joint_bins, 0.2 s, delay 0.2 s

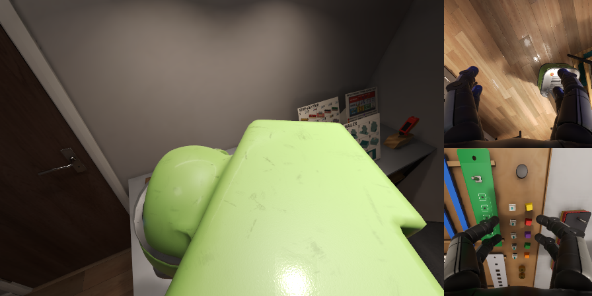R joints 88 -24 62 75 119 149 -79, 94 -553 76, 0 1 -100, -35 94 1, 60, tips 18 -38 147, 18 38 147, -18 38 146, -18 -38 147. L joints 43 21 41 56 107 163 154, 455 547 160, 0 0 -100, 0 -100 0, 126, tips 18 74 147, 18 -74 147, -18 -74 147, -18 74 147. Torso joints 721. Base. Head -85 40. Camera 39 -84 778, 7 -77 -64, -100 -9 0

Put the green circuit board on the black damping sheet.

130 154 112 113 136 118 135 123 128 128 128 128 128 128 128 128 128 128 128 128 128 128 127 128 128 128 128 255 128 128 128 128 128 128 128 128 128 128 128 128 128 128 128 128 128 128
